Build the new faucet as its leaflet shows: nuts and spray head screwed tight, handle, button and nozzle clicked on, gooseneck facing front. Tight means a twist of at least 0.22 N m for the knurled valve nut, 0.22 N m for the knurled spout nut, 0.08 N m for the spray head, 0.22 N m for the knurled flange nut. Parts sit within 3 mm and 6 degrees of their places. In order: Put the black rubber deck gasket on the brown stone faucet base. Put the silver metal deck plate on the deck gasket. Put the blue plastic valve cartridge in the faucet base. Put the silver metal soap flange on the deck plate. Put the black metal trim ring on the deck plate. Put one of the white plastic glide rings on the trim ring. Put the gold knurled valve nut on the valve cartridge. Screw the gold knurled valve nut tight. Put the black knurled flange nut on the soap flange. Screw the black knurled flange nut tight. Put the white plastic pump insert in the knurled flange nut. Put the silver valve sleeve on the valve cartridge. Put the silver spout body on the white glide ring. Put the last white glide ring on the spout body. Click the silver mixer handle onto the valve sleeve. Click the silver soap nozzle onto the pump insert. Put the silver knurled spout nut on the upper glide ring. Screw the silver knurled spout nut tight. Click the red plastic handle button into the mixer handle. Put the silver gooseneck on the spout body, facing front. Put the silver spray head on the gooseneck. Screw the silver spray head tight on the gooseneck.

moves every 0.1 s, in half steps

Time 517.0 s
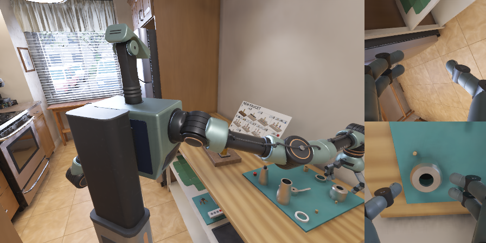C521 R666634403501600500465501594066t500458641i512541643m488541642e589579380 L423670533516572568478570432060t500539645i512462647m488462646e372629425

R494496500
hold
hold
hold
R498504501501500502500t500501499i500499499m500499499
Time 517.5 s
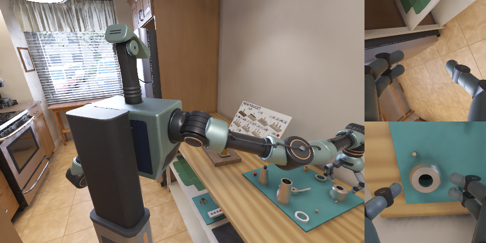C521 R666634403501600500465501594066t500458641i512541643m488541642e589579379 L423670533516572568478570432060t500539645i512462647m488462646e372629425

R498510501t500502498
R498518501t500504499i500497500m500497500
R498522501t500501498i500499498m500499498
R496524502t500502501i500498500m500498500
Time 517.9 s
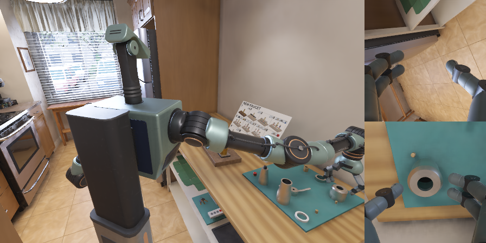C521 R666638403500600500465500594061t500461640i512539642m488539642e589579382 L423670533516572568478570432060t500539645i512462647m488462646e372629425

R497522499500500500500t500504500i500496499m500496499
R497522499t500499499i500500499m500500499
R498522501t500501500i500499499m500499499
R498522501t500497499i500502499m500502499
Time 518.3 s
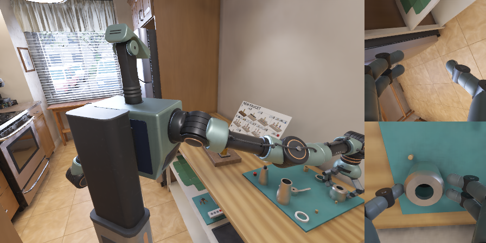C521 R666643403500600500465500594059t500462639i512537641m488537640e589581384 L423670533516572568478570432060t500539645i512462647m488462646e372629425

R498518501
R496512500
R496508500
hold
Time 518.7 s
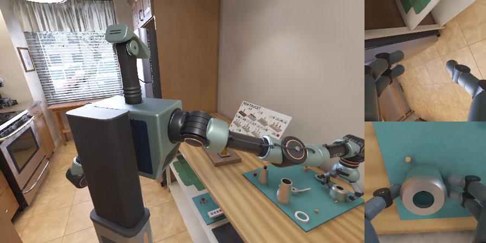C521 R666647404500600500465500594062t500460639i512539640m488539640e589581386 L423670533516572568478570432060t500539645i512462647m488462646e372629425

R497498499
hold
hold
R497494497
R498494494
